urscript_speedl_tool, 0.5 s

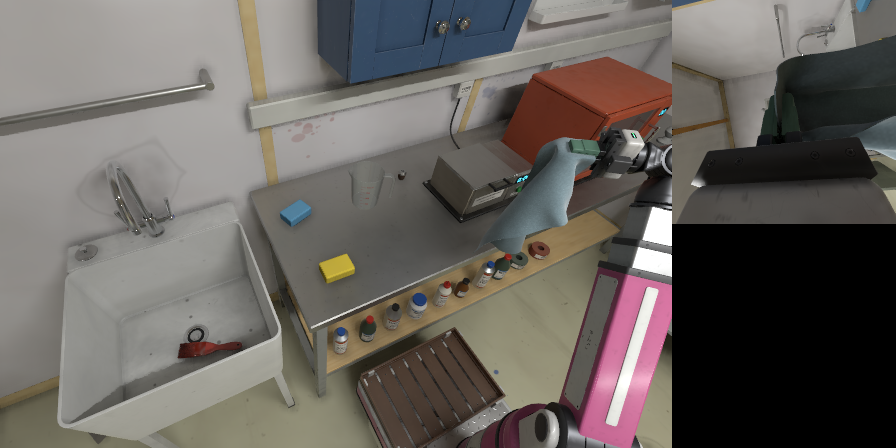R 538 429 613, -96 5 27, 6 100 0, 2. Camera 1784, 2 75 66, 100 -3 0

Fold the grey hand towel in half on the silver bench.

speedl(in_tool([0.000, 0.003, 0.003, 0.00, 0.00, 0.00]), a=5)
rq_move(255)
